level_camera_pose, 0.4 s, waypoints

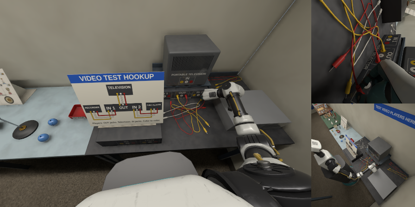R 373 608 520, 11 76 64, -98 18 -5, 1, tips 15 35 124, 16 57 126, 6 45 63, -10 43 57, -22 42 51. Base. Head -9 52. Camera 661, 0 80 60, 100 0 0
R593652380511576564402518495001t500500500i500500500m500500500r500500500l500500500 B500500500 E500500

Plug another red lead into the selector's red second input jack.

R594652380511576564402518495000t500506499i501491497m500500502r500500501l501499501
